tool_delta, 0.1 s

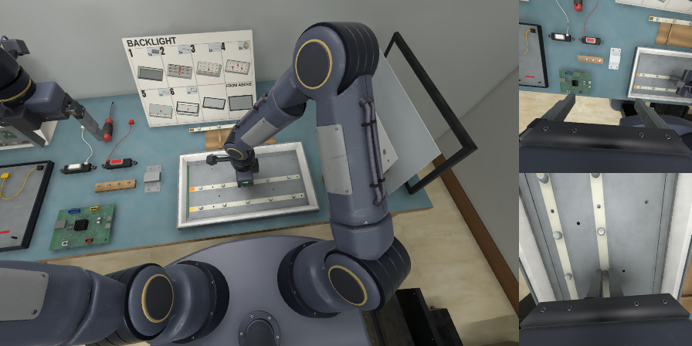R -47 711 349, 0 100 0, -14 0 99, 11. L -396 402 297, 0 100 0, 99 0 15, 110. Base. Head -8 62. Camera 736, 0 88 47, 100 0 0

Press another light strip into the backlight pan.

R501500501500500500515 L500500500500500500500 B500500500
